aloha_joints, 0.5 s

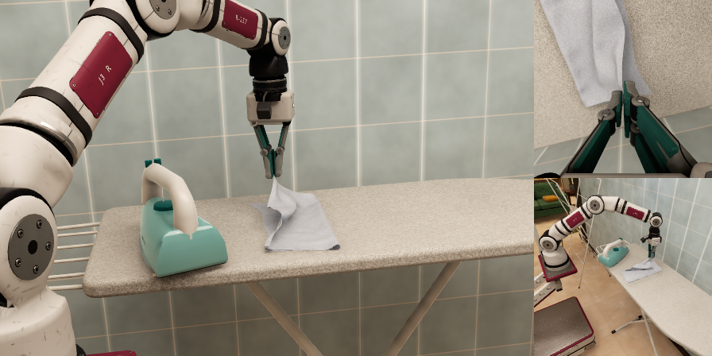R joints 28 50 -13 60 11 71 -22, 848 -380 964, 0 -1 -100, 31 95 -1, 1. Torso joints 363. Camera -384 -213 1302, 95 -12 -28, -14 -99 -5
[0.493, 0.871, -0.232, 1.039, 0.183, 1.240, -0.392, 0.01, 0.363]

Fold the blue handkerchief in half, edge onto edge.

[0.448, 0.896, -0.167, 1.135, 0.148, 1.114, -0.552, 0.03, 0.363]
